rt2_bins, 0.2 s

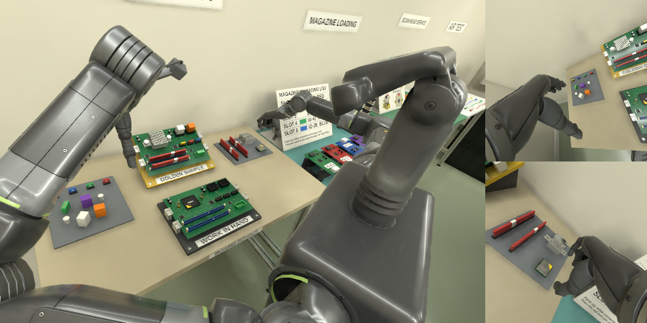R 464 -557 89, 0 0 -100, 99 -12 0, 42, tips 15 5 123, 15 80 113, 6 44 74, -10 40 66, -21 39 60. L 462 141 323, 0 0 -100, -100 0 0, 96, tips 15 12 123, 21 -106 124, 4 -106 125, -13 -107 122, -28 -104 102. Camera 53 357 638, 39 -71 -59, -80 -58 16

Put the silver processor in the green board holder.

0 128 128 122 128 128 128 173 129 134 120 128 129 129 128 128 128 128 128 128 128 128 128 128 128 128 128 128 128 0 128 128 128 128 128 128 128 128 128 128 128 128 128 128 128
